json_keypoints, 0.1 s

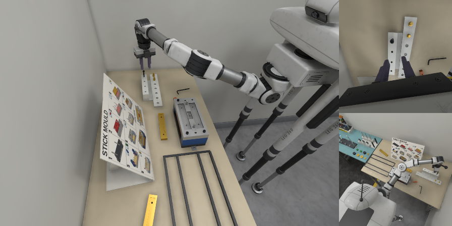R 773 -370 1018, 0 0 -100, -96 -27 0, 33. Base. Camera 813 497 1564, -16 -65 -74, -98 17 5
{"arm": {"points": [773.6, -370.6, 1137.8, 798.8, -363.2, 1017.8, 747.7, -377.6, 1017.9]}, "base": [0.0, 0.0, 0.000]}

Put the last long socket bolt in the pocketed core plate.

{"arm": {"points": [784.0, -402.7, 1125.8, 808.6, -391.7, 1005.9, 761.0, -415.3, 1005.7]}, "base": [0.0, -0.1, 0.000]}
